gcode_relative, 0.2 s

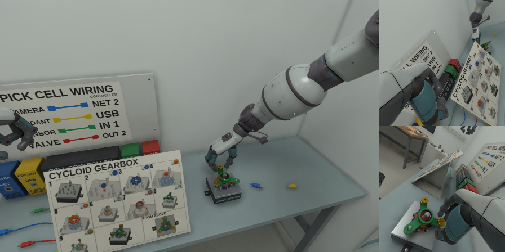R 593 -406 962, 0 0 -100, 28 96 0, 31, tips 22 32 153, 34 84 154, 9 83 154. L 643 217 1229, 0 0 -100, -65 76 0, 8, tips 24 -38 133, 26 -79 136, 9 -54 93. Base. Camera 129 -38 1553, 75 -35 -56, -42 -91 0

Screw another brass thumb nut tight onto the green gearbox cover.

T1 G91 G1 X-0.2 Y1.0 Z0.3 A0.0 B-0.1 C15.2 S30.7
T1 M100 (index) -0.5 -1.4 -0.7
